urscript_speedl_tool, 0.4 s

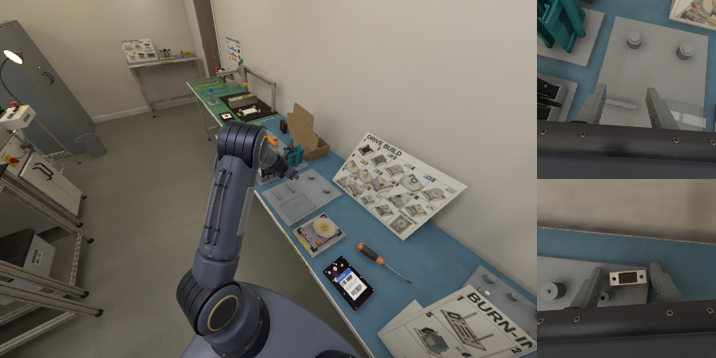R 903 710 76, 40 84 37, 67 0 -75, 58. L 116 610 631, 49 77 42, 65 0 -76, 50. Camera 736, 0 71 70, 100 0 0

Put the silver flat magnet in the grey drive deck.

speedl(in_tool([-0.001, -0.001, 0.002, -0.01, -0.02, -0.01]), a=5) # right
rq_move(171) # right
speedl(in_tool([0.000, 0.000, 0.000, 0.00, 0.00, 0.00]), a=5) # left
rq_move(138) # left
